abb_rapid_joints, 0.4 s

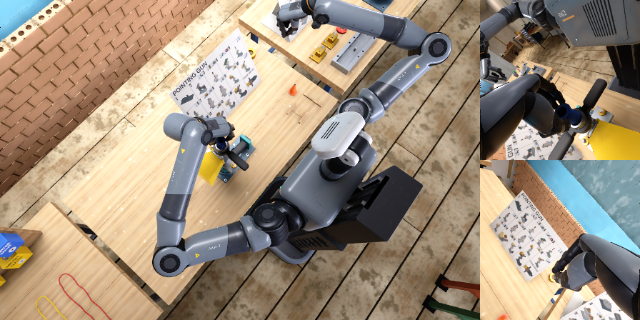R joints 82 124 -66 128 115 -59 5, 468 -372 395, -1 0 -100, 94 35 -1, 0, tips 14 39 122, 24 48 124, 6 44 69, -13 41 61. L joints 62 74 -29 128 132 -83 -43, 390 93 367, 6 -3 -100, 43 90 0, 29, tips 17 -23 123, 26 -69 124, 6 -69 125, -13 -40 62. Torso joints 619. Base. Camera 111 330 1302, 18 -23 -96, -78 -63 0
T_ROB_R: MoveAbsJ [82.3,124.4,-65.6,127.6,115.3,-58.6,5.0], vmax, fine, tool0;
T_ROB_R: g_MoveTo 0.0;
T_ROB_R: Set_thumb [13.6,38.9,122.1];
T_ROB_R: Set_index [23.5,47.8,123.9];
T_ROB_R: Set_middle [5.6,43.6,69.0];
T_ROB_R: Set_ring [-13.3,41.2,61.4];
T_ROB_L: MoveAbsJ [62.4,74.2,-29.4,127.8,131.8,-82.5,-43.5], vmax, fine, tool0;
T_ROB_L: g_MoveTo 29.5;
T_ROB_L: Set_thumb [16.7,-23.3,123.4];
T_ROB_L: Set_index [25.5,-69.1,124.2];
T_ROB_L: Set_middle [5.6,-69.4,124.5];
T_ROB_L: Set_ring [-13.2,-40.4,62.4];
Set_torso [618.9];
Set_base [0.0,0.0,0.0];

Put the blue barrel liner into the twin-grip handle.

T_ROB_R: g_MoveTo 0.6;
T_ROB_R: Set_thumb [15.3,41.3,121.5];
T_ROB_R: Set_index [23.5,50.7,123.9];
T_ROB_R: Set_middle [5.6,43.6,69.8];
T_ROB_R: Set_ring [-13.3,41.3,61.3];
T_ROB_L: MoveAbsJ [61.4,74.3,-29.7,128.6,130.9,-81.6,-43.9], vmax, fine, tool0;
T_ROB_L: g_MoveTo 14.7;
T_ROB_L: Set_thumb [17.1,-25.8,123.2];
T_ROB_L: Set_index [25.7,-67.9,124.2];
T_ROB_L: Set_middle [5.6,-68.7,124.2];
T_ROB_L: Set_ring [-13.2,-40.5,62.3];
